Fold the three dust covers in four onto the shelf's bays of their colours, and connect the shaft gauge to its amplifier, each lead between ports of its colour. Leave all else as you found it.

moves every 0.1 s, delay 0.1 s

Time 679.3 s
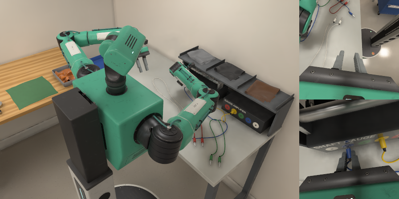C540 R563752588546581536562500422013e566695480 L493709564530581449414500449029e385671581

hold
hold
R505500502500500500500
R505499502499500502500
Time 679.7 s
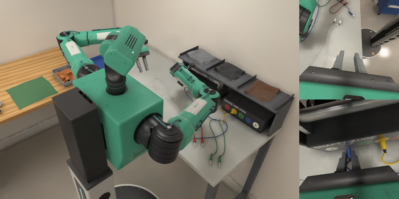C540 R563752588546580538564500423013e567695479 L493710564530581449414500449029e385671581

R505499501500498501500
R504500500502497499500
R504501500503498497500
R503501500504499496500
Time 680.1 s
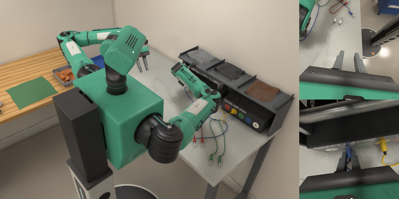C540 R564752589544581539565501424013e568695478 L493710564530581449414500449029e385671581

R503501500503501495500
R503501501502503496500
R503501501501504499500
R502501501500504501500
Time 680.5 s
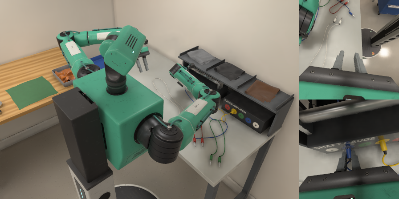C540 R564752589549578540564500423013e568695479 L493709564530581449414500449029e384671581

R503500501499503502500
R503500500498501503500
R503500500499499502500
R503501500501498499500
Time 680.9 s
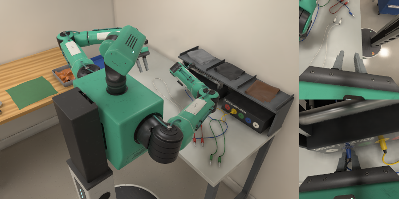C540 R564752589547580537562500422013e566695480 L493710564530581449414500449029e385671581

hold
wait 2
R504500501
R505500501
R506500502
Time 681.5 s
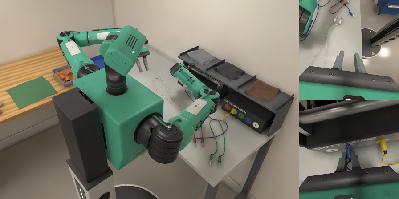C540 R564752589547579538563500422013e567695479 L493710564530581449414500449029e384671581

R506500503
R506500503
R506500503
R506500503501500500500
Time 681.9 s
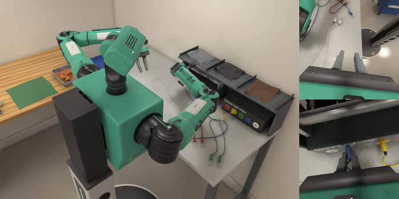C540 R565752589547580538563500422013e566695479 L493709564530581449414500449029e384671581

R506500502500499501500
Re499496501
R505500501501499499500
R505501501502499497500
